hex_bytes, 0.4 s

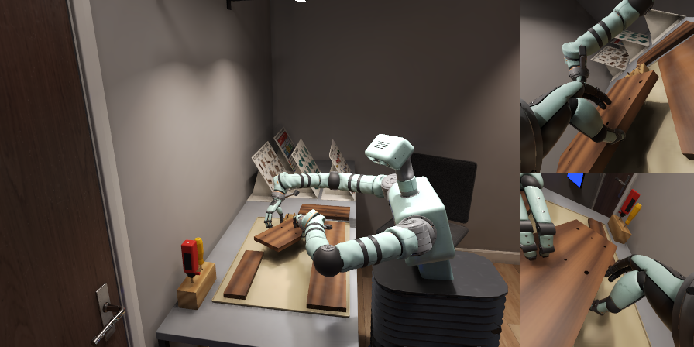R 44 728 1513, 15 97 -20, -76 -2 -65, 50, tips 13 9 105, 17 72 105, 4 71 105. L 140 718 1430, -12 90 42, 27 44 -86, 49, tips 10 -6 104, 18 -68 105, 3 -68 105. Base. Camera 821, -1 31 95, 100 4 0

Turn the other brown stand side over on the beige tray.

7B372D7E273F7F9ADC6167F97FA7F480D7FA8008008008007417FD80D8008C89569698177D87FB800800800800800800800800800
